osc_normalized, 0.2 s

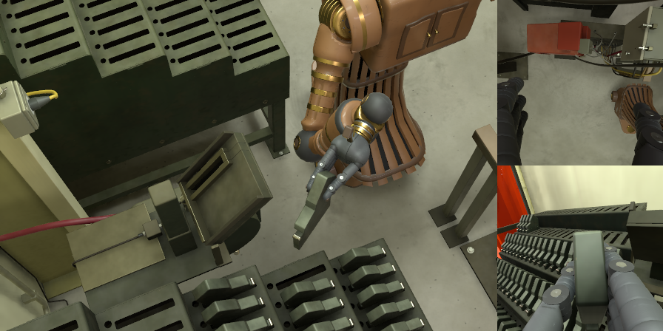R 527 -508 1260, 57 -82 -9, -82 -56 -7, 21, tips 0 -9 154, 23 30 158, 0 30 158, -23 29 158. L 361 685 1293, 17 0 -98, 0 -100 0, 126, tips 0 76 145, 23 -74 147, 0 -74 147, -23 -74 147. Camera 1061 -843 2698, -41 12 -90, 38 92 -5

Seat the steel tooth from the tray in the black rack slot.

[0.060, -0.054, -0.286, 0.034, 0.052, -0.167, 0.91, 0.000, 0.000, 0.000, 0.000, 0.000, 0.000, 0.000, 0.000, 0.000, 0.000, 0.000, 0.000, 0.000, 0.000, 0.000, 0.000, 0.000, 0.000, -1.00, 0.000, 0.000, 0.000, 0.000, 0.000, 0.000, 0.000, 0.000, 0.000, 0.000, 0.000, 0.000]
